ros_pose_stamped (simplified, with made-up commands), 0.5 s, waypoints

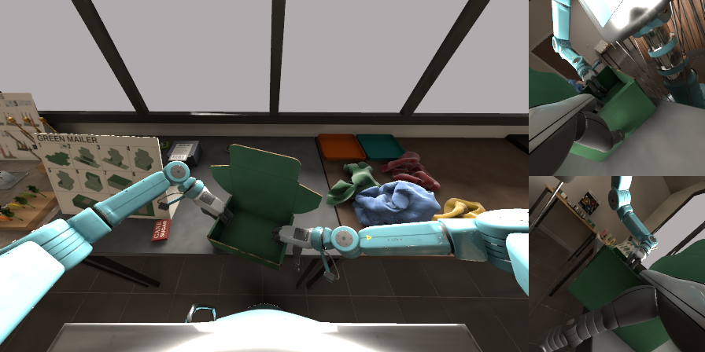R 341 -48 859, 17 36 -92, 32 86 39, 56, tips 70 -29 101, 21 39 104, 4 45 117. L 409 155 881, -3 -10 -99, 35 93 -10, 3, tips 16 -49 121, 21 -67 125, 4 -67 125. Base. Head 0 49. Camera 116 1 1453, 66 0 -75, 0 -100 0
right_pose: {position: {x: 0.3407, y: -0.0478, z: 0.8593}, orientation: {x: 0.176, y: 0.963, z: 0.195, w: 0.052}}
right_gripper: {position: 0.0562}
right_thumb: {thumb_x: 0.0704, thumb_y: -0.0293, thumb_z: 0.1011}
right_index: {index_x: 0.0211, index_y: 0.0385, index_z: 0.1040}
right_middle: {middle_x: 0.0041, middle_y: 0.0454, middle_z: 0.1165}
left_pose: {position: {x: 0.4090, y: 0.1552, z: 0.8815}, orientation: {x: -0.178, y: -0.983, z: 0.050, w: 0.005}}
left_gripper: {position: 0.0032}
left_thumb: {thumb_x: 0.0158, thumb_y: -0.0492, thumb_z: 0.1210}
left_index: {index_x: 0.0211, index_y: -0.0673, index_z: 0.1253}
left_middle: {middle_x: 0.0039, middle_y: -0.0674, middle_z: 0.1253}
base: {forward: 0.0000, left: 0.0000, turn_left: 0.000}
head: {pan: 0.002, tilt: 0.850}

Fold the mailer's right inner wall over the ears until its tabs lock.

right_pose: {position: {x: 0.3359, y: -0.0391, z: 0.8729}, orientation: {x: 0.172, y: 0.963, z: 0.205, w: 0.039}}
right_gripper: {position: 0.0594}
right_thumb: {thumb_x: 0.0703, thumb_y: -0.0304, thumb_z: 0.1004}
right_index: {index_x: 0.0198, index_y: 0.0516, index_z: 0.1140}
right_middle: {middle_x: 0.0053, middle_y: 0.0391, middle_z: 0.1163}
left_pose: {position: {x: 0.4109, y: 0.1582, z: 0.8804}, orientation: {x: -0.176, y: -0.983, z: 0.043, w: 0.005}}
left_gripper: {position: 0.0000}
left_thumb: {thumb_x: 0.0187, thumb_y: -0.0680, thumb_z: 0.1101}
left_index: {index_x: 0.0202, index_y: -0.0462, index_z: 0.1181}
left_middle: {middle_x: 0.0044, middle_y: -0.0547, middle_z: 0.1208}
base: {forward: -0.0002, left: 0.0000, turn_left: 0.000}
head: {pan: 0.004, tilt: 0.849}
